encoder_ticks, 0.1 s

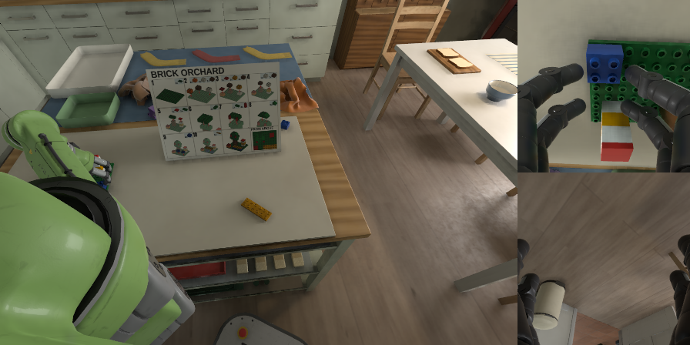R joints 75 -19 49 84 127 130 72, 157 -588 818, -6 -20 -98, 96 -27 0, 126, tips 18 -74 147, 18 74 147, -18 74 147, -18 -74 147. L joints 69 4 76 29 48 -121 -80, 301 680 913, 17 13 -98, -58 82 0, 36, tips 18 26 147, 18 -26 147, -18 -25 147, -18 25 147. Torso joints 673. Base. Head 24 52. Camera 100 31 1513, 56 25 -79, 40 -92 0
2903,1827,2607,3007,3490,3527,2864,126,18,-74,147,18,74,147,-18,74,147,-18,-74,147,2827,2091,2910,2378,2597,667,1136,36,18,26,147,18,-26,147,-18,-25,147,-18,25,147,673,0,0,2048,2316,2640

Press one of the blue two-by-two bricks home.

2903,1827,2607,3007,3490,3527,2864,126,18,-74,147,18,74,147,-18,74,147,-18,-74,147,2828,2100,2923,2367,2610,647,1144,27,18,21,147,18,-21,147,-18,-20,147,-18,19,147,673,0,0,2048,2317,2640
